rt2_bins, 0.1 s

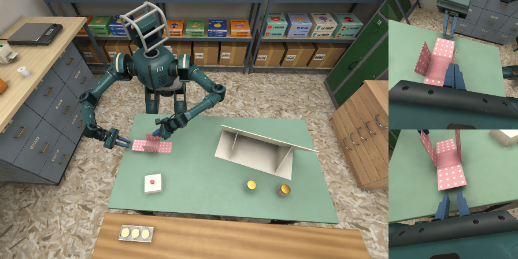R 562 -95 882, 0 76 -65, 100 0 1, 20. L 523 76 947, 2 -76 -65, -100 -1 -2, 0. Base. Camera 1032 356 1805, -54 -6 -84, -6 100 -3

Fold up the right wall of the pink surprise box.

0 128 132 128 128 128 128 209 128 128 128 127 128 129 255 128 128 128
